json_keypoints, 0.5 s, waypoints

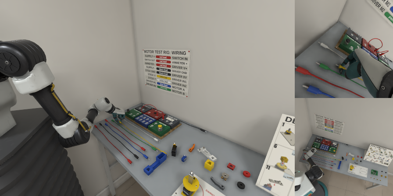R 447 -367 18, 6 4 -100, 57 -82 0, 0, tips 15 36 124, 16 57 125, 7 45 63, -10 42 56, -22 42 51. Base. Camera -459 -511 580, 91 -7 -41, -11 -99 -7
{"arm": {"points": [439.1, -371.6, 137.6, 441.0, -358.6, 17.9, 452.6, -375.1, 18.0], "thumb": [15.1, 35.6, 124.0], "index": [16.0, 56.6, 125.5], "middle": [6.6, 45.1, 62.6], "ring": [-10.0, 42.4, 56.2], "little": [-21.9, 41.7, 50.9]}, "base": [0.0, 0.0, 0.000]}

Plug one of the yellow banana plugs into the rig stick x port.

{"arm": {"points": [450.2, -366.1, 132.7, 452.2, -351.6, 13.2, 463.7, -368.0, 13.1], "thumb": [16.1, 44.3, 121.6], "index": [17.7, 48.0, 122.9], "middle": [6.5, 44.5, 62.7], "ring": [-10.3, 41.7, 56.4], "little": [-21.5, 41.7, 50.9]}}
